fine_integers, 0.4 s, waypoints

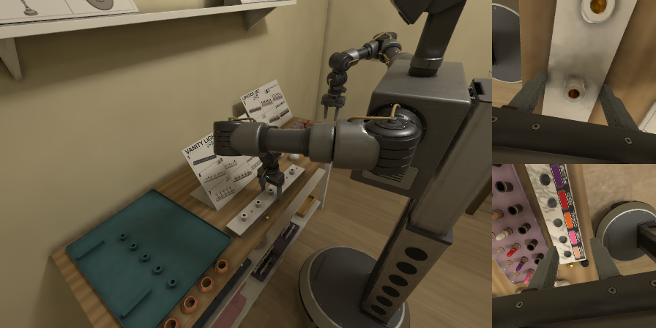R 373 -421 181, 0 0 -100, -100 4 0, 45. L 433 130 33, 0 0 -100, 100 -9 0, 75. Base. Camera 65 755 722, 50 -63 -59, -81 -58 -7
37345,-42108,18106,-21747,22619,-22,4496,43348,12981,3345,-23187,-21188,1,7480,0,0,0

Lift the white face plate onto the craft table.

37340,-42114,18101,-21746,22620,-22,4496,43451,13024,3636,-23194,-21192,2,6880,-1,3,1
